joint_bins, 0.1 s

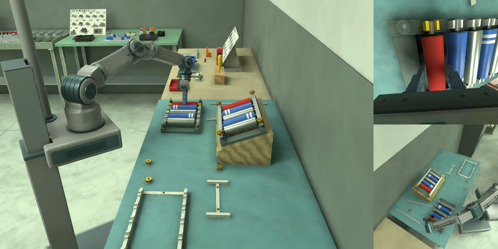R joints -34 76 -34 48 18 82 47, 650 176 897, -25 -36 -90, -52 -74 43, 46. Torso joints 613. Base. Camera -189 -1313 1637, 44 77 -46, 86 -51 -3

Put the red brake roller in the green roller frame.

128 124 128 128 127 132 127 78 128 128 128 128
